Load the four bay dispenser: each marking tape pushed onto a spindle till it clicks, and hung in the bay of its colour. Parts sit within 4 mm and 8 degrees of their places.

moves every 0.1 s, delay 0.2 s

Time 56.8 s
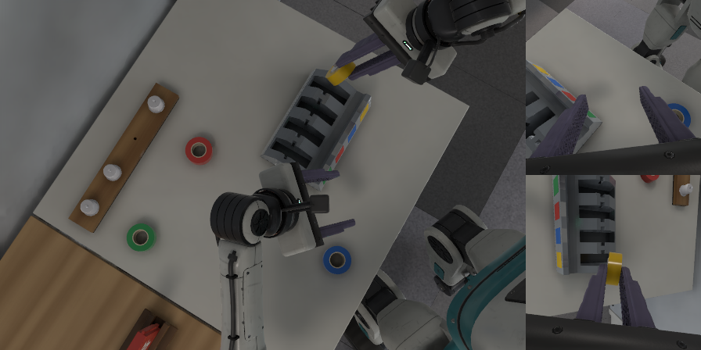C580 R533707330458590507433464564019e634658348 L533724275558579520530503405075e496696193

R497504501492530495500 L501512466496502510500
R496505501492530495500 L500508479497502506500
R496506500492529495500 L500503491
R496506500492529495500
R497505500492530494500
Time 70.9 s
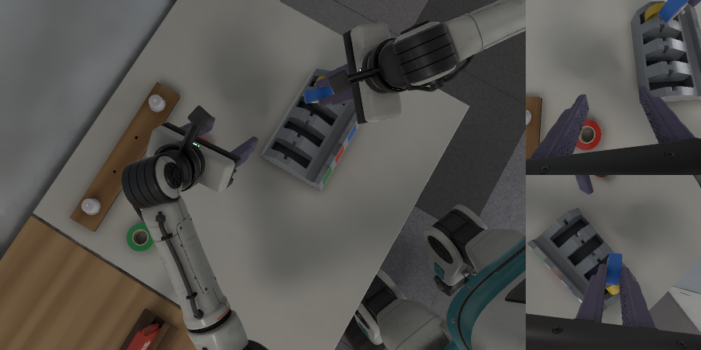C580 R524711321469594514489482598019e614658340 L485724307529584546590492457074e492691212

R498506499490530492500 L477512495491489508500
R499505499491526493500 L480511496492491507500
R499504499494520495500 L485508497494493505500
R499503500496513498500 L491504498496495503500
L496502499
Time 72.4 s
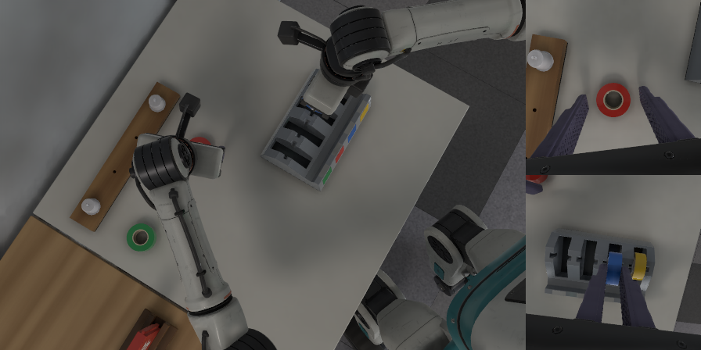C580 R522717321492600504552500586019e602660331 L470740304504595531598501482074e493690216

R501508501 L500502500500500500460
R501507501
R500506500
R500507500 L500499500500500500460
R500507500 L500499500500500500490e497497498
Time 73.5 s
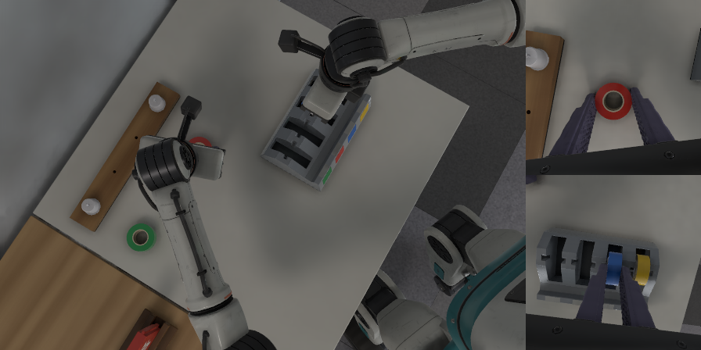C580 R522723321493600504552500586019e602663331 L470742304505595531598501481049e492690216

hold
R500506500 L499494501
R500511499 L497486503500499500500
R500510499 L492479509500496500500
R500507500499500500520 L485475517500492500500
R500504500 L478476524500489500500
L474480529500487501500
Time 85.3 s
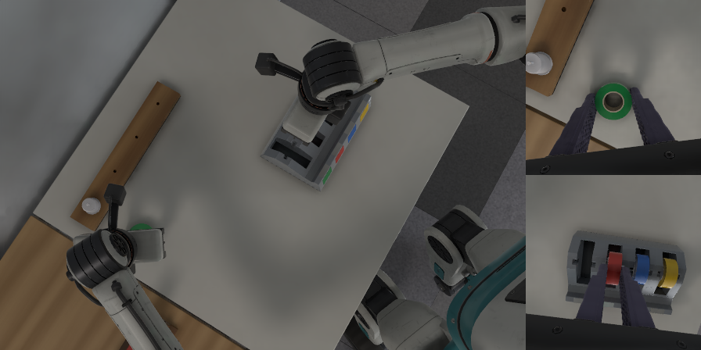C580 R516723311495600502552501586018e594661324 L445743264497598517600502509049e489687193

R500500500
hold
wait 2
R500505500 L498492501
R500511500 L494483503500498500500
R500511500 L483474510500495500500
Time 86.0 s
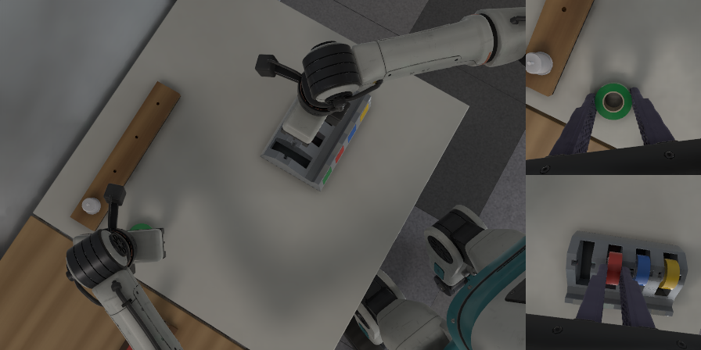C580 R516724311495600502552501586018e594661324 L445742264497598517600501509049e489687193

R499507500500500500520 L472471517500492500500
R499504500 L463475523500488501500
L460482525499487501500
L465491522500489501500
L473497517500491501500
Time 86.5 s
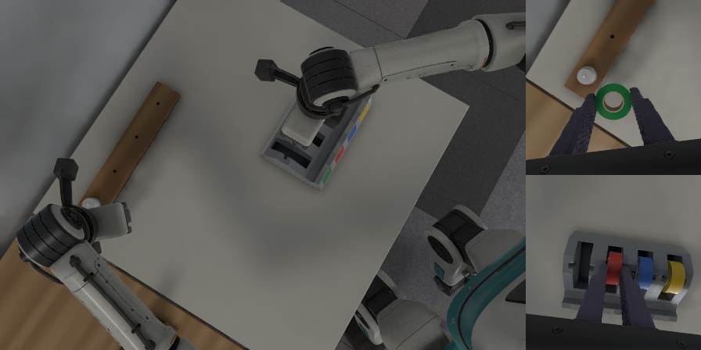C580 R516728311496600502552500586025e594663323 L429728274495599516597501526049e484676213

L485500509500495502500
L495500503
hold
hold
hold
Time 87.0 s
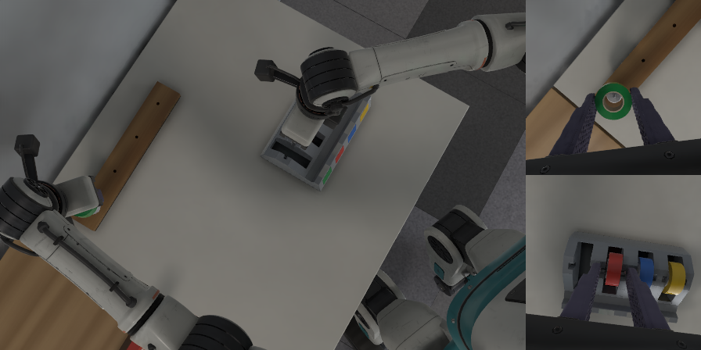C580 R516728311496600502552501586038e594663323 L421728278492598516594502534049e484670222

hold
R501495500 L500505500
R500488500 L501509501
R500483500501497501500 L501512501
R500481501502493502500 L500514501
R500485503504486503500 L499515500
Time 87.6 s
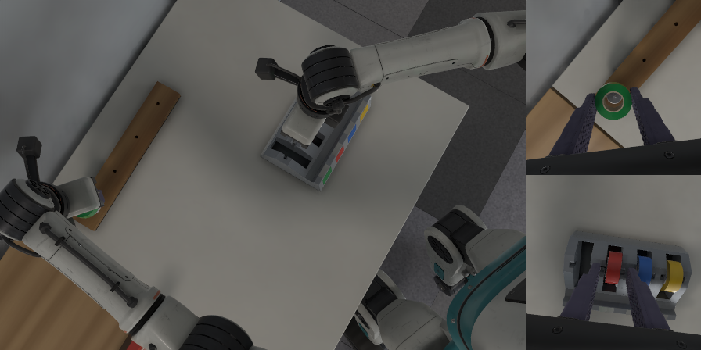C580 R516725311496600502552501586038e594662324 L422730278492598516594502533049e484670222

R499491505506480504500 L500515500
R498493505507476505500 L500513500
R498494505507475506500 L500511500
R499494505507475506500 L500506501
R499494504507475506500 L500503500
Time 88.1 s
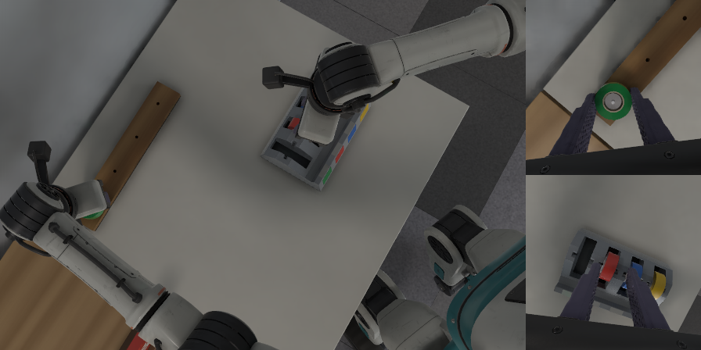C580 R516718313485599509519494598038e599658330 L422738279493598516594502533049e485673223

R498494504507475506500 L500499500
R497494504507475506500 L502494500
R498494504507475506500 L506487503502502499500
R499493503507475506500 L514483507504506498500e497503487
R499493502507475506500 L528484514508512497500
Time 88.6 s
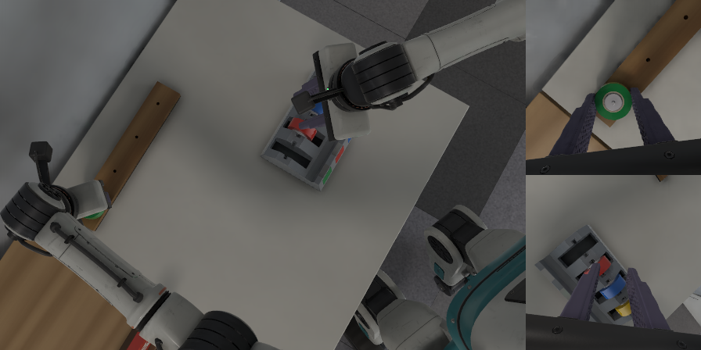C580 R515714315468594511473480594038e608656337 L422737279492598516594502533049e485673222

R499494502507475505500 L542486520512518495500
R499494502507475505500 L549487522515521494500
R499494502506475506500 L551487522515522493500
R499494502506475506500 L552487522515522493500
R499494502507475506500 L552487523515522493500
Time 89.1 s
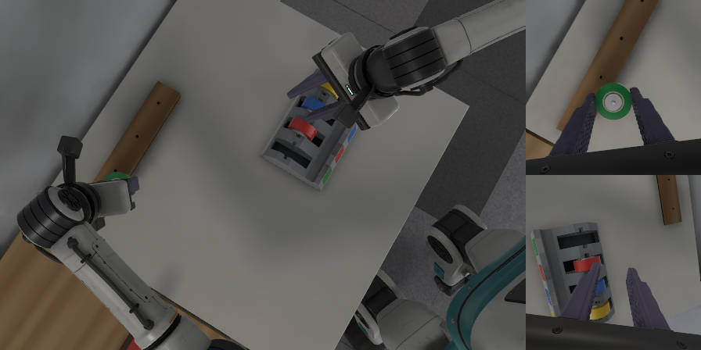C580 R515711316455589506439464571038e615656341 L439729287504594533599493508049e486681213

R500493501507475506500 L552487523515522493500
R500493502507475506500 L552487523515522493500
R500494502507475506500 L552488521515522494500e508510505
R500494501507475506500 L552488520515522494500
R501493501507475506500 L552488520515521493500
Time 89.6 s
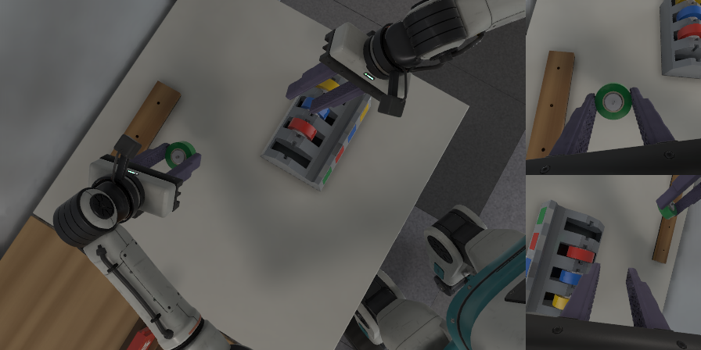C580 R515708317445583493419449530038e624656345 L468722299533580550592485464049e491689211

R501494501507475506500 L553488520515521493500
R501494501508475506500 L553489519515522494500
R501494501508475506500 L550491518515521494500
R501495501506480505500 L540492514512517495500
R501497500504486503500 L528494510508512497500
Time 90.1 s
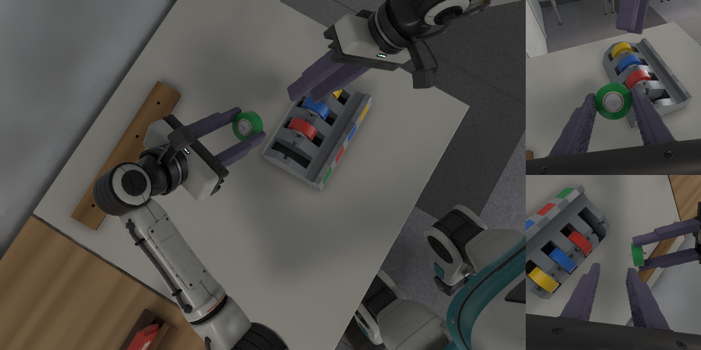C580 R516704318443579476424438478038e628658346 L500715311565557550564494423049e498695221

R501498500502492502500 L514496505504506499500
L505499501
L500500500
hold
R499501500
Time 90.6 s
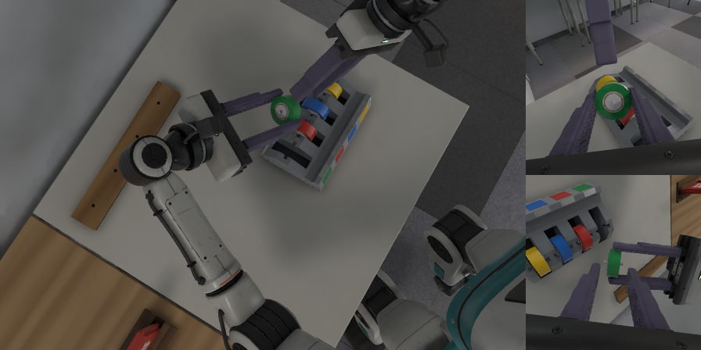C580 R516703318445577469433436462038e627659346 L510713315574550545551501414049e500695225

R497504499
R494508497
R492512495
R491514494
R493511495
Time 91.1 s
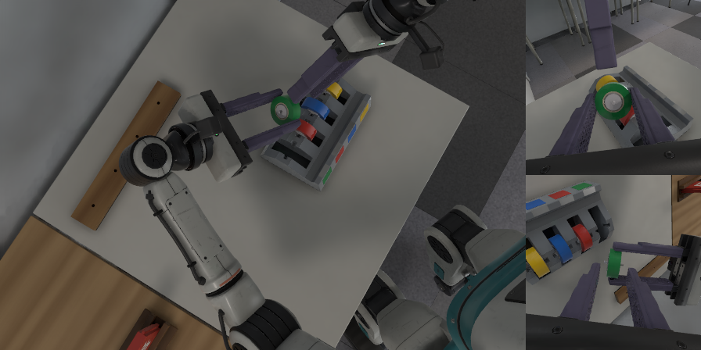C580 R515704318444577469433437462038e626660345 L510713315574550545552501414049e500695226

R495506497
hold
hold
R500500500500500500462
hold
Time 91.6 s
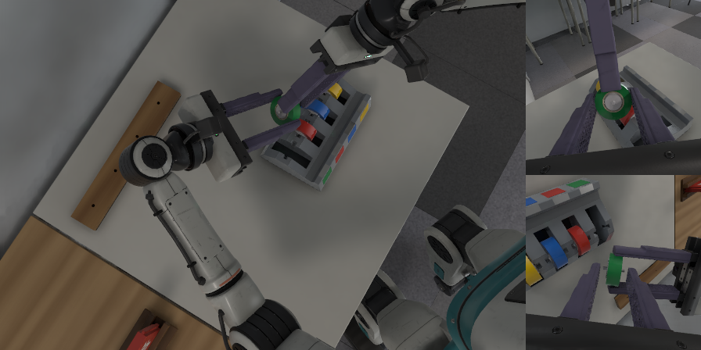C580 R512709316445577469433437462038e623662344 L510713315574550545552501414049e500695226

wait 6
L500500500500500500525
hold
hold
hold
hold
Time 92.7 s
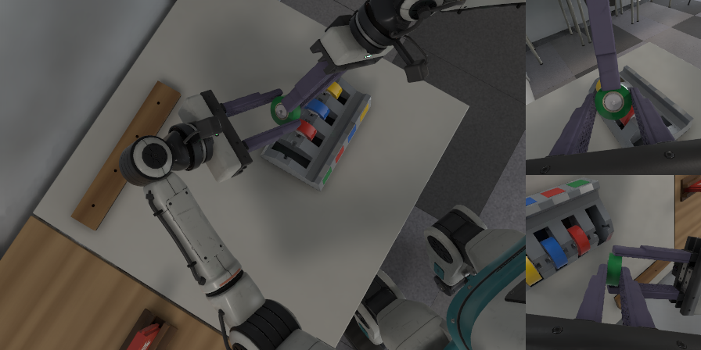C580 R512709316444577469433436462018e623662344 L510713315574550545552501414049e500695226

hold
R501497501 L498498499
R504493503 L494496497
R506491503499505499500 L488495497499500501500
R505491501496512498500 L481497500498500503500
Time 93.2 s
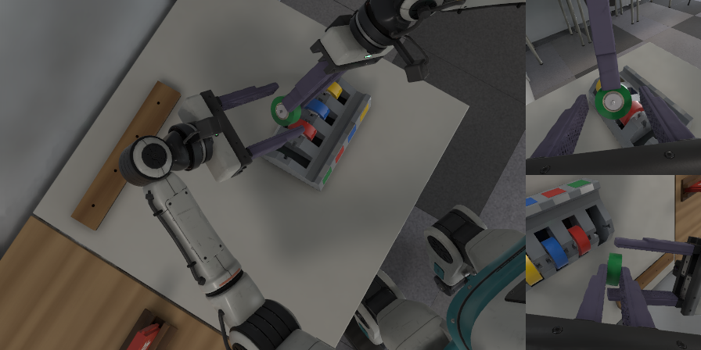C580 R512709316445577469433437462018e624661344 L509712314574550545552501414074e500695225

R503494498493518497500 L476500505497500505500
R500499496491524495500 L473503510496500507500
R497501495490527495500 L472505514495500509500
R496501494490528495500 L471507515495500509500
R498502494490528495500 L474506512496499508500
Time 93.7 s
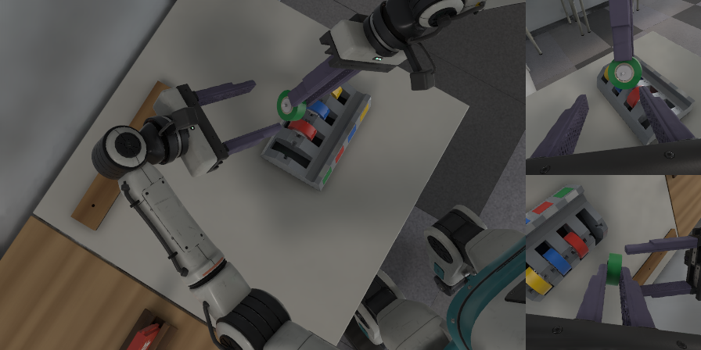C580 R514706315441578479421439493018e626658345 L497712317570558542551500414074e495683234

R498503495490528495500 L479504509497499507500
R498503495490528495500 L486503506498500505500
R499503494490528495500
R499503494491528495500
R499504494490528495500
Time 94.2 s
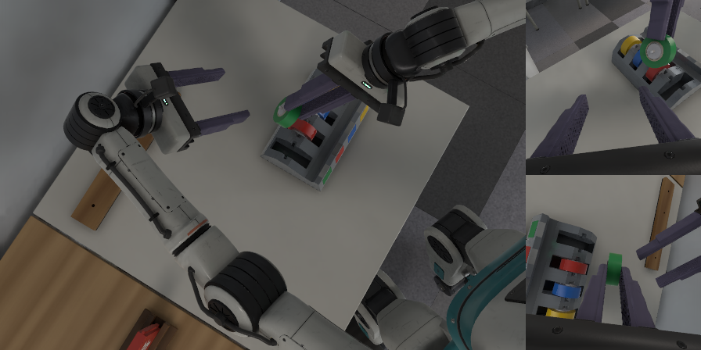C580 R512707312442581494425448541018e622658344 L487714322563567538551501414074e494671243

R499504494490528495500
R499505494490528495500
R500505493490528495500
R500505493491528495500
R500505493491528495500
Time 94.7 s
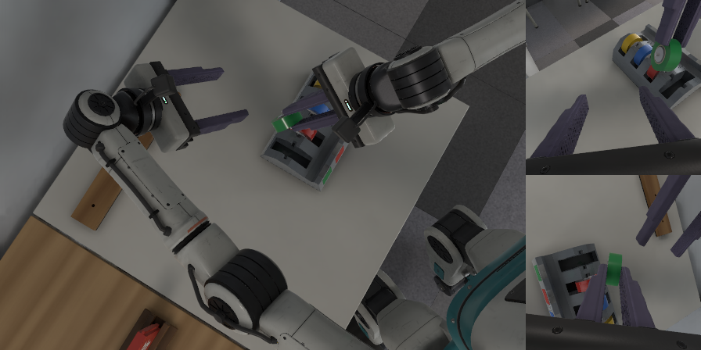C580 R511709309451587508454466582018e611658339 L486715322563568538551501414074e494671243

R500505493490528495500
R501505493490528495500
R501505492491528495500
R500505491491528495500
R500506491490528495500
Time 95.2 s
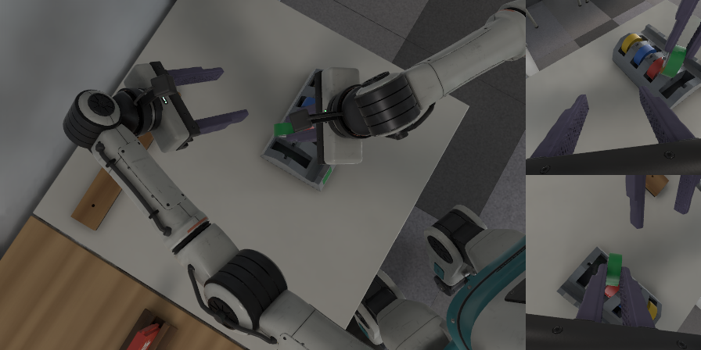C580 R511711305466593514503486599018e601660331 L486715322563568538551501414074e494671243

R500505493491525496500
R500504494494519497500
R500503496497511498500
R500501499499504500500
hold
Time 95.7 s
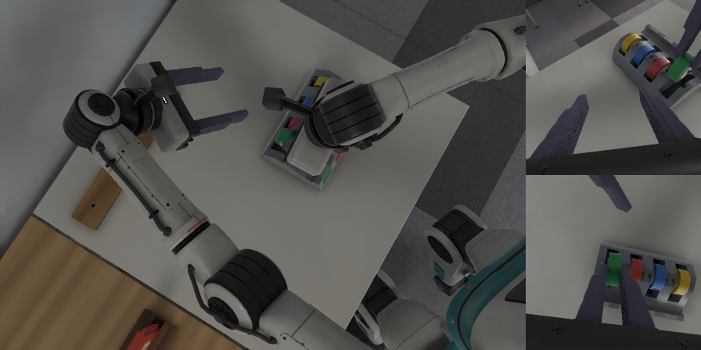C580 R511714301482598511550500587018e592661322 L486715322563568538551501414074e494671243

R500499500500500500500
hold
hold
hold
R500505500
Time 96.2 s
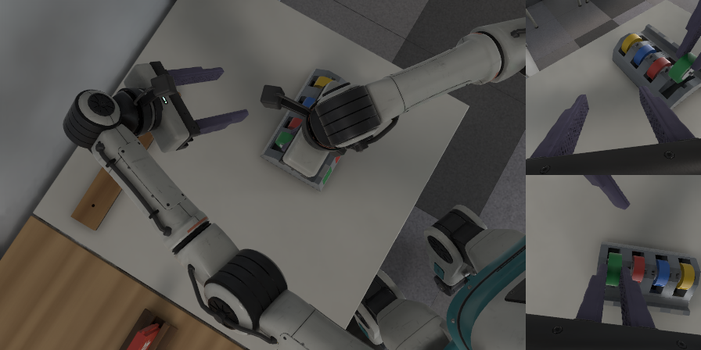C580 R511714301482598511551500586018e592661322 L486715322563568538551501414074e494671243

R500510500
R501513501499501500500
R501514501
R500515501500500500500
R500513500
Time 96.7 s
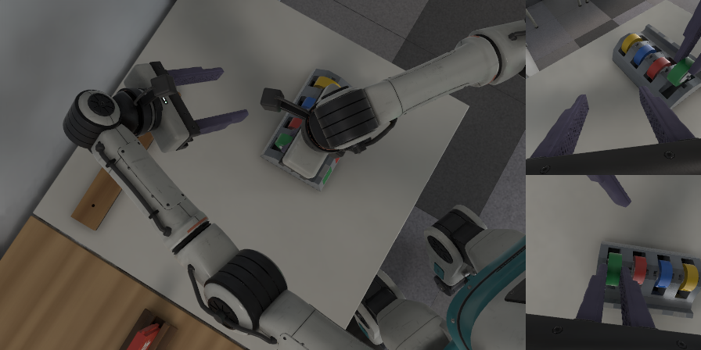C580 R511718301482598510552501585018e593663322 L486715322563568538551501414074e494671243

R500508499
hold
hold
hold
R500505500
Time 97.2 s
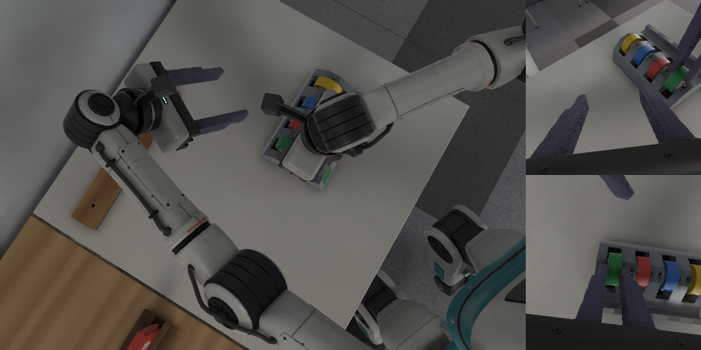C580 R511724301482598510552501585018e594666322 L486715322563568538551501414074e494671243

R500511500
R500511500
R500507500500500500520
hold
R500501500
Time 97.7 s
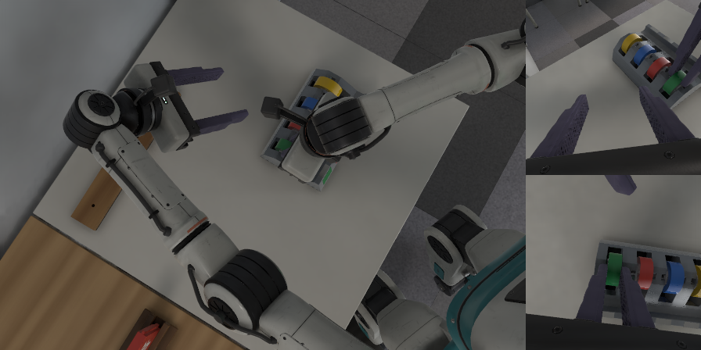C580 R511727301482598510552501585018e594667321 L486715322563568538551501414074e494671243

hold
hold
hold
hold
hold
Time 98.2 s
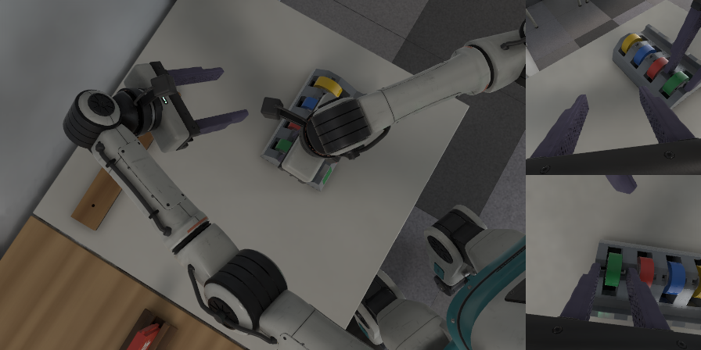C580 R511728301482598510552501585038e594668321 L486715322563568538551501414074e494671243

hold
R500493500
R500484500
R500475500
R500469500e497489501
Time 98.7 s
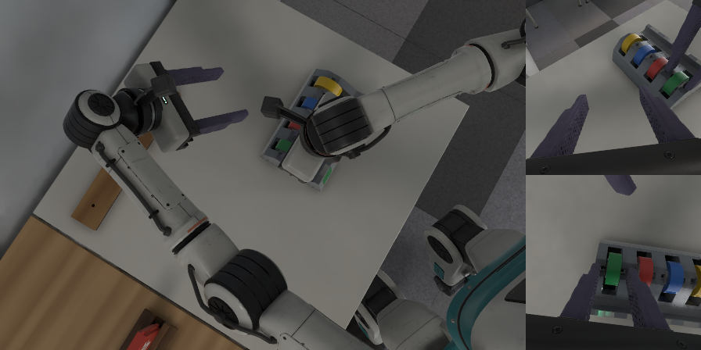C580 R511726301482598510552501585038e594667321 L486715322563568538551501414074e494671243

R500467500
R500468501
R500474500
R500482500
R500491500
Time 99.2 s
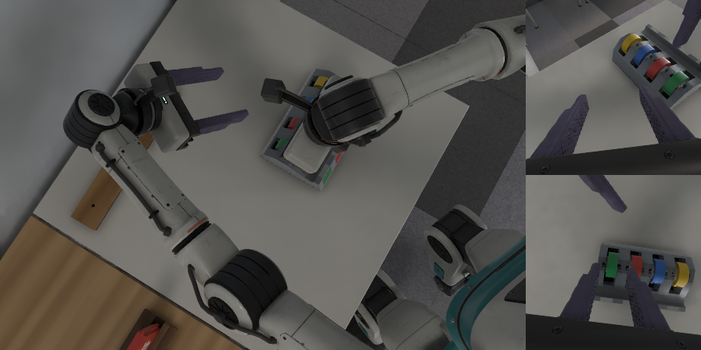C580 R511708301482598510552501586038e592659322 L486715322563568538551501414074e494671243

R500497501
hold
R500500500
hold
hold
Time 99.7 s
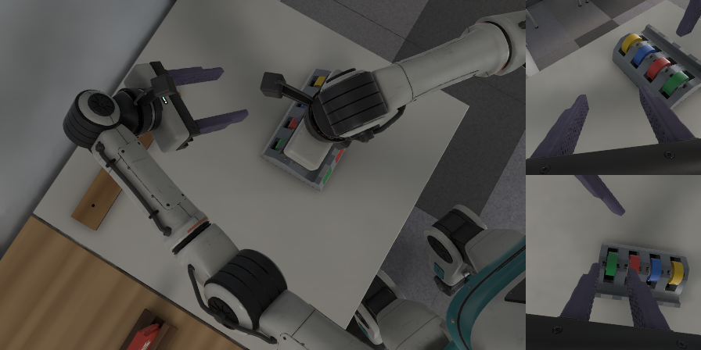C580 R511705301482598510552501585038e592657322 L486715322563568538551501414074e494671243

hold
hold
hold
hold
hold
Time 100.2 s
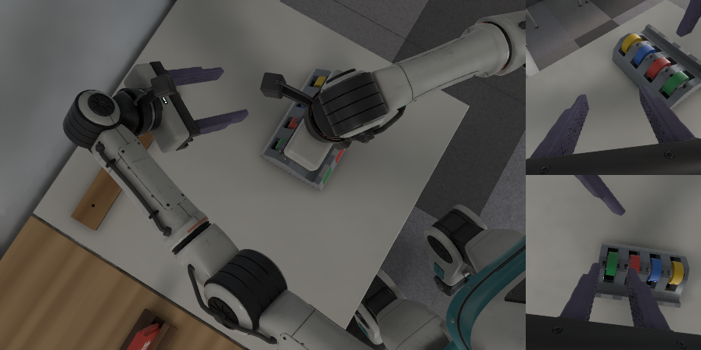C580 R511705301482598510552501585038e592657322 L486715322563568538551501414074e494671243

done
